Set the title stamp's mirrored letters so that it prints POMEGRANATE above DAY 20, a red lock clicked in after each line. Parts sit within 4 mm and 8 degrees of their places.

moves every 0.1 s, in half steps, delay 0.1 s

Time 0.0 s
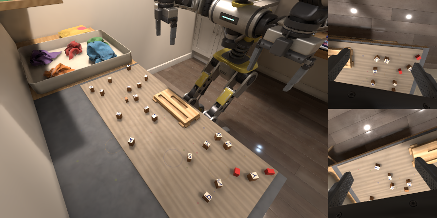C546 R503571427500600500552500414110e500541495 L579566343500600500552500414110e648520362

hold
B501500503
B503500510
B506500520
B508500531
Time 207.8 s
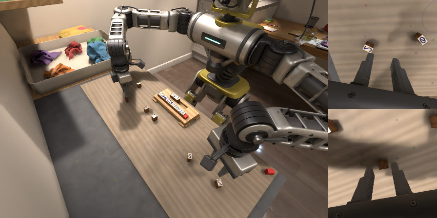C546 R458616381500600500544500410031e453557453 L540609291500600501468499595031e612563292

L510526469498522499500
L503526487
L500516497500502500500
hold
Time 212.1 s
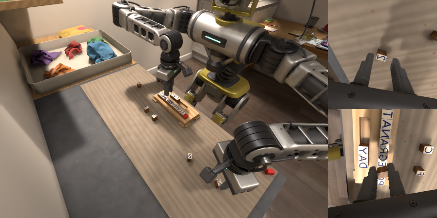C546 R508606372500600500443500418019e460547425 L542614285500600500481500598031e614564293

R553512490500534500500
R546526492500528500500
R534538494498520499500
R518538497498512499500
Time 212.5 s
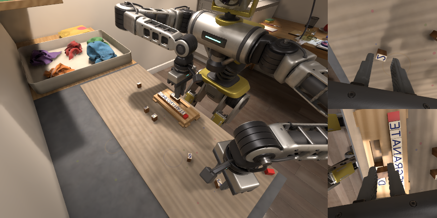C546 R519609370500600500425500434019e464547416 L542614285500600500481500598031e614564293

R507530498
R500516500
hold
hold
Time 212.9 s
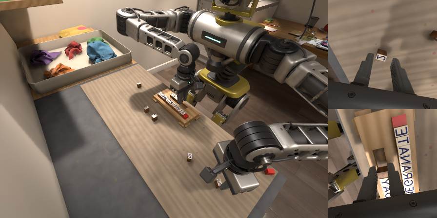C546 R522616370500600500422500438019e465550413 L542614285500600500481500598031e614564293

R500500500
hold
R502504501
R502506501
R502506501
R499504502
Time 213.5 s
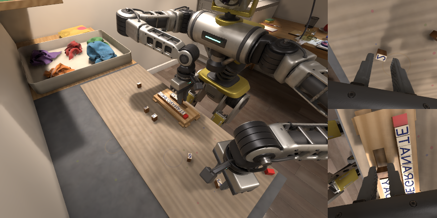C546 R522616370500600500422500438019e465550413 L542614285500600500481500598031e614564293

R499504502
R499504502
R500504500
R500504500
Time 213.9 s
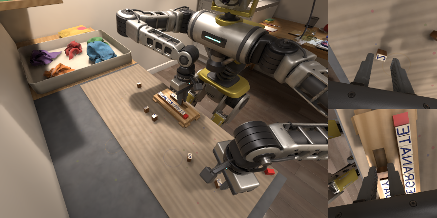C546 R522617370500600500422500438019e465551414 L542614285500600500481500598031e614564293

R499506502
R499508502
R499508502
R499506502e503494500
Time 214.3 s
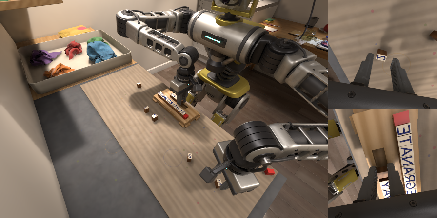C546 R522619370500600500422500438019e465552414 L542614285500600500481500598031e614564293

hold
R499500502
hold
R497500503
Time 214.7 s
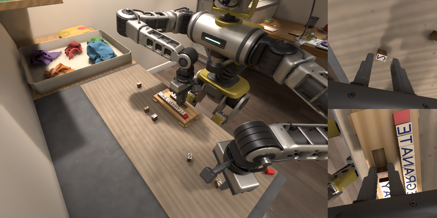C546 R521619371500600500422500438019e465551414 L542614285500600500481500598031e614565293

hold
R499500502
R499500502
hold
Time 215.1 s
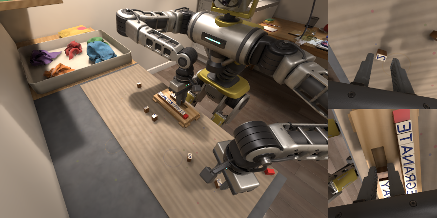C546 R521619371500600500422500438019e465551414 L542614285500600500481500598031e614565293

R499500502
hold
R499500502
hold
R499500502
hold
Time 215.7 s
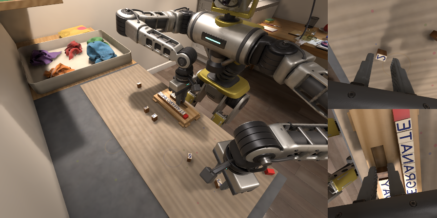C546 R521619371500600500422500438019e464551415 L542614285500600500481500598031e614565293

R497500503
hold
R499500502502500501500
hold
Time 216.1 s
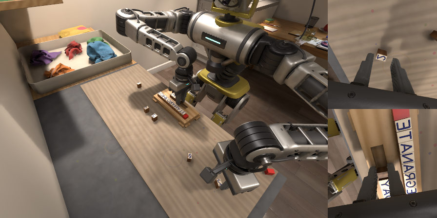C546 R521619372501600499422500438019e464551415 L542615285500600500481500598031e614565293

hold
R499500502500500500500
hold
hold
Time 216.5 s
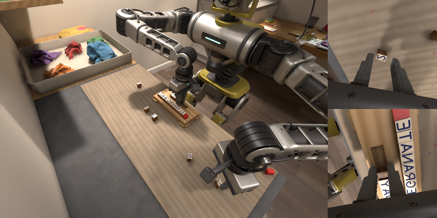C546 R521619372500600499422500438019e464551415 L542614285500600500481500598031e614565293

hold
R500502500502500501500
hold
hold
R500500500500500500514
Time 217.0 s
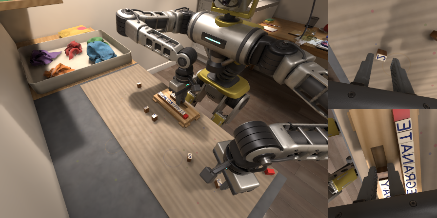C546 R521619371500600500422500438019e464551415 L542614285500600500481500598031e614565293

R500500500500500500508
hold
hold
R500498500
R500488500
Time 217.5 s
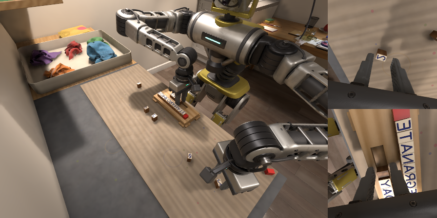C546 R521619372500600500422500438027e465551415 L542614285500600500481500598031e614565293

R500474500
R499460502
R497448503
R486446517
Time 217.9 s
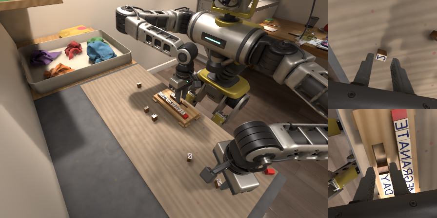C546 R521614372500600500422500438027e464548416 L542614285500600500481500598031e614565293

R473452532500500500503
R459464549
R450476562502500501525
R441488570
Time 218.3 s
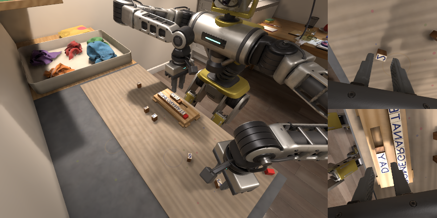C546 R515604378500600499422500438030e461543426 L542615285500600501481499598031e614565293

R438492573500500500532
R438494576
R439496575503500500526e491510616
R438496573503500500500
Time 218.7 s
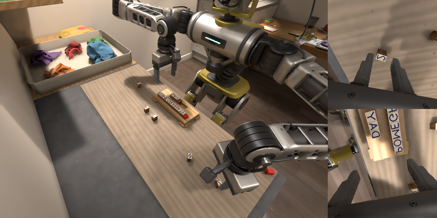C546 R502601394500600499422499438084e455545449 L542614285500600501481499598031e614565293

R438492573
R438492573500500500503
R438492573
R438494573
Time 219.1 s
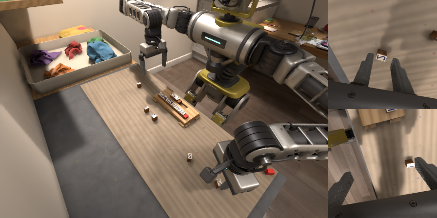C546 R488600411500600499422500438110e458549476 L542614285500600501481499598031e614565293

R441494570
R451496558
R465496541
R482498521
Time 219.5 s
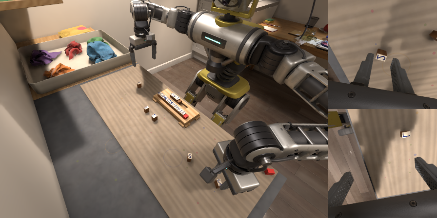C546 R476599426500600499422500438110e468555497 L542614286500600501481499598031e614565293

hold
hold
hold
hold
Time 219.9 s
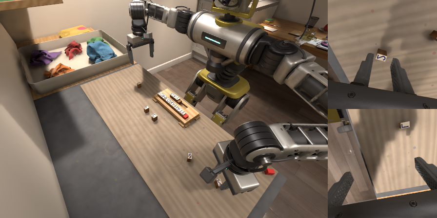C546 R474598429500600500422500438110e470555500 L542614285500600500481500598031e614565293

L500512500
L500524500
L500530500
L499530502
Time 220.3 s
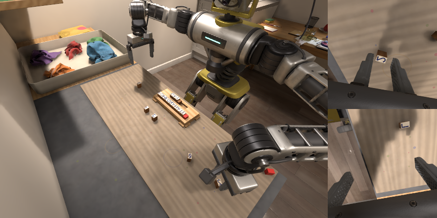C546 R474598429500600500422500438110e470555500 L542617285500600500481500598031e614565293

L499524502
L500514500
L500506500
L500502500
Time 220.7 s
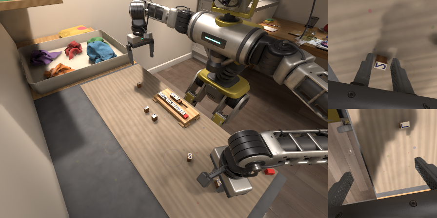C546 R474598429500600500422500438110e470555500 L542622286500600500481500598031e614567293

hold
L502500501500500500469
hold
L500500500
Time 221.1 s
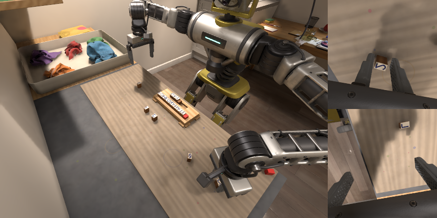C546 R474598429500600500422500438110e470555500 L542622286500600500481500598019e614567293

hold
hold
hold
L500486500
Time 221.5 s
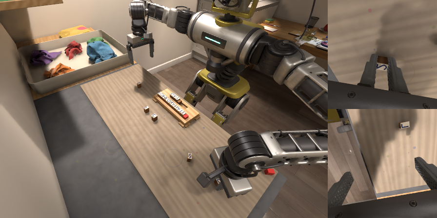C546 R474598429500600500422500438110e470555500 L542622286500600500481500598019e614567293

L500470500
L500456500
L499448504500496500500
L495448522500486500500
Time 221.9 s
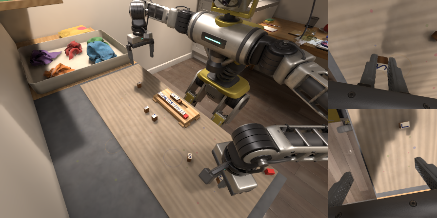C546 R474598429500600500422500438110e470555500 L542615286500600500481500598019e614565293

L492456538500474500500
L488472545500468500500
L487486549501466498500
L487492552501464498500
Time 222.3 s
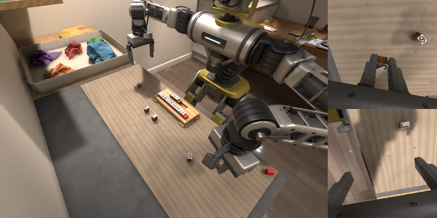C546 R474598429500600500422500438110e470555500 L540607294500600500462500592019e612564292

L489496551500464500500
L489500551500464500500
L489500551500464500500
L487500552500464500500e477496496
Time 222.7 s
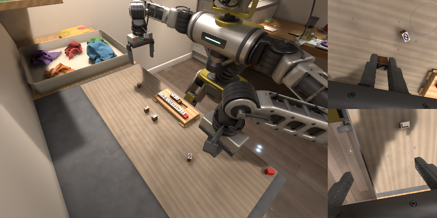C546 R474598429500600500422500438110e470555500 L537606305500600500438500578019e608564292

L487500549500464500500
L487500549500464500500
L489502551501462498500
L489500551503462500500
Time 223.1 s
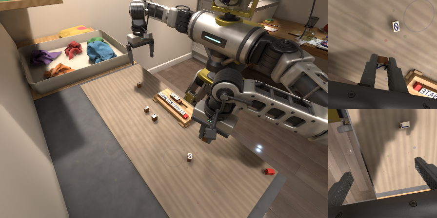C546 R474598429500600500422500438110e470555500 L535606317500600500419500558019e602564291

L489500551502464501500
L487500552500464500500
L486500551500464500500
L489500551500464500500e456494502
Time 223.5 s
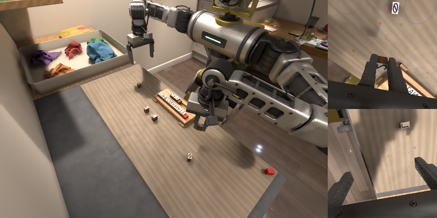C546 R474598429500600500422500438110e470555500 L532606328500600500406500534019e594565291

Re500500500 L489500551500464500500
L489500551500464500500
L489500551502464501500
L489502551503464500500
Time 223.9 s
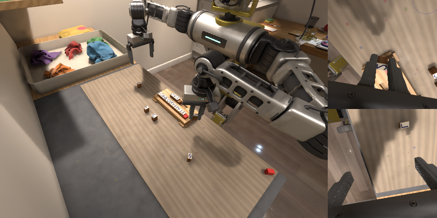C546 R474598429500600500422500438110e470555500 L530606339500600500400500507019e584563292

L489500551501464498500
L487500549500464500500
L487500549500464500500
L487500552500464500500
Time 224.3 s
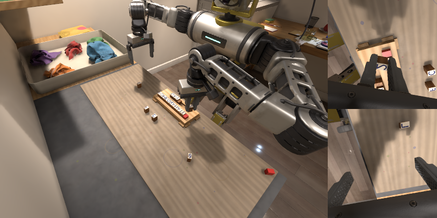C546 R474598429500600500422500438110e470555500 L527606350500600500402500479019e573563294

L487502552500464500500
L489504551502464501500
L487508549502464501500
L489520543500468500500
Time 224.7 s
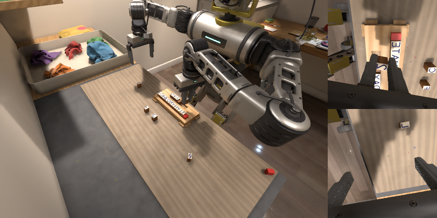C546 R474598429500600500422500438110e470555500 L525607362500600500411500454019e562563299

L493530536500474500500
L496534520500484500500
L499530507
L499516502
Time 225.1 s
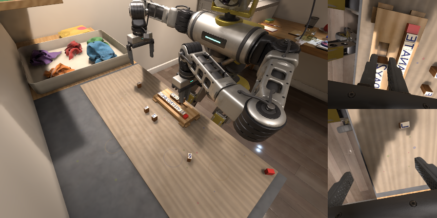C546 R474598429500600500422500438110e470555500 L523613368500600500420500440019e554566304

L500504500
hold
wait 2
L500504500
L500508500
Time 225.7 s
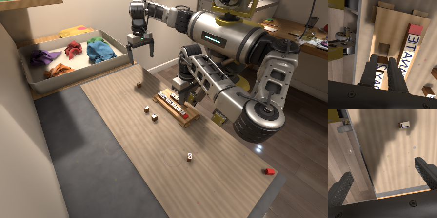C546 R474598429500600500422500438110e470555500 L523615368500600500420500440019e555567304

L500508500
L500506500
L499504502
L499504502
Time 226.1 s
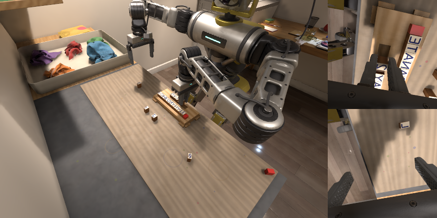C546 R474598429500600500422500438110e470555500 L523616368500600500420500440019e555568304

L499504502
L499506502
L499506502
L500508500
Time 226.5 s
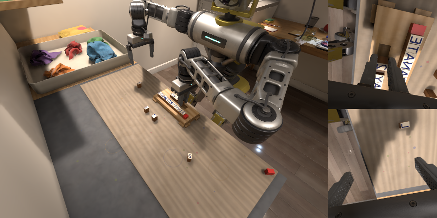C546 R474598429500600500422500438110e470555500 L523618368500600500420500440019e554569304

L500508500
hold
L499502502
L497502503
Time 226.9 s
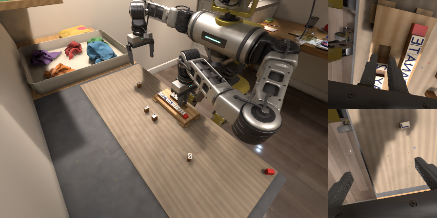C546 R474598429500600500422500438110e470555500 L523619369500600500420500440019e555570304

hold
L499500502
hold
L499500502
L499500502
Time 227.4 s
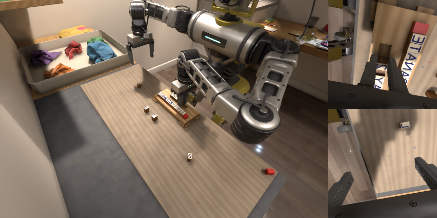C546 R474598429500600500422500438110e470555500 L523619369500600500420500440019e554570304

L499500502
L497500503
hold
hold
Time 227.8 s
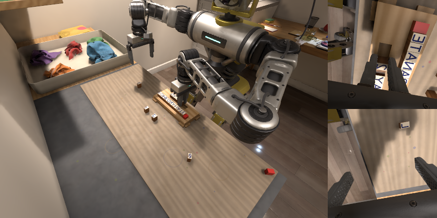C546 R474598429500600500422500438110e470555500 L522619369500600500420500440019e553570305

L497500503
hold
L500500500500500500500
hold
L499500502502500501500
L499500502
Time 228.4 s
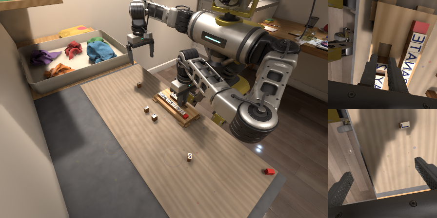C546 R474598429500600500422500438110e470555500 L522619369500600499420500440019e553570305

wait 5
L500500500
L500500500502500501514
L500500500502500501508
L500498500
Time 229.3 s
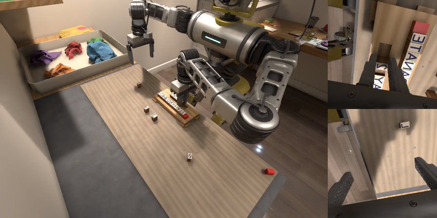C546 R474598429500600500422500438110e470555500 L522619369500600500420500440033e554570305

L500488500
L501474498
L501460493500494500500
L501454480500488500500
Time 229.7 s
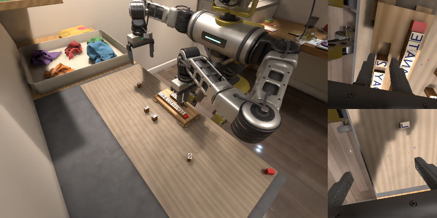C546 R474598429500600500422500438110e470555500 L522616369500600500420500440027e554569304

L502462452500482500500
L504476424501476498504
L505490410500472497500
L505498407498470499500
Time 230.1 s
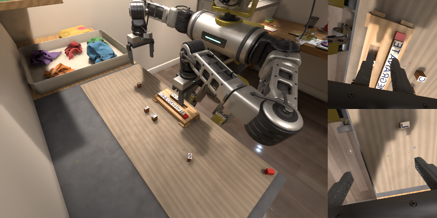C546 R474598429500600500422500438110e470555500 L523608359500600501429500430031e562564299

L504500406500470500500
L503500403500470500500
L503500403500470500500
L504500406499470502504
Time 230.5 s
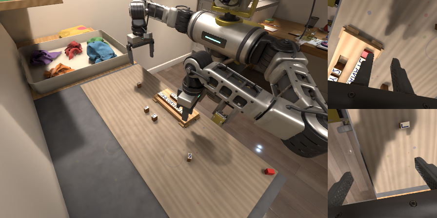C546 R474598429500600500422500438110e470555500 L523608338500600501447501415031e579564293

L504502409497470500500
L504504409498470499497
L503514413500472500500
L501524425500476500500
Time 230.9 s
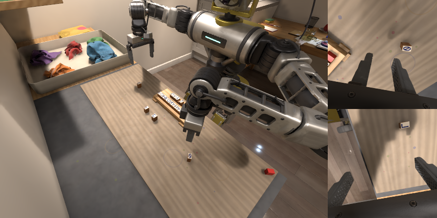C546 R474598429500600500422500438110e470555500 L524608318500600501468501405032e590564291

L502528454498486499500
L500526484
L500516497e503498500
L500506500
